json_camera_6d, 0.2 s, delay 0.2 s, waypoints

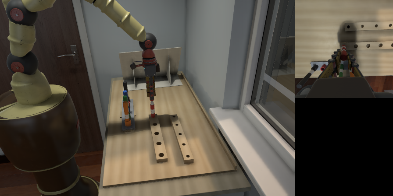R 22 -18 1161, 7 87 49, 10 49 -87, 21. Base. Camera 732, -7 -87 -49
{"arm": {"position": [0.022, -0.018, 1.161], "rotation": [0.992, -0.113, 0.053, 0.102, 0.487, -0.868], "gripper": 0.021}, "base": [0.000, 0.000, 0.000]}

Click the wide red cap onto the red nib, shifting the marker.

{"arm": {"position": [0.023, -0.004, 1.169], "rotation": [0.992, -0.118, 0.050, 0.102, 0.487, -0.868], "gripper": 0.012}, "base": [0.000, -0.001, 0.000]}
